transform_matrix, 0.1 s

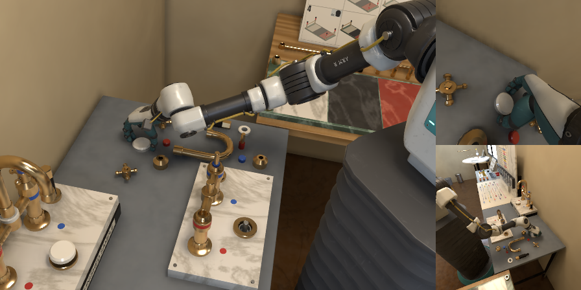R 373 -622 15, 0 -1 -100, 53 -85 1, 60, tips 15 9 125, 23 85 126, 6 84 125, -10 40 66, -22 39 60. Base. Camera 701 304 938, -39 -62 -69, -88 46 8
matrix: 0.849 0.528 0.002 0.373 0.528 -0.849 -0.007 -0.622 -0.002 0.007 -1.000 0.015; gripper: 0.060; thumb: 0.015 0.009 0.125; index: 0.023 0.085 0.126; middle: 0.006 0.084 0.125; ring: -0.010 0.040 0.066; little: -0.022 0.039 0.060
base: 0.000 0.000 0.000

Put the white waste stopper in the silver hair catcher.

matrix: 0.849 0.528 0.003 0.373 0.528 -0.849 -0.008 -0.620 -0.002 0.008 -1.000 0.013; little: -0.021 0.039 0.060
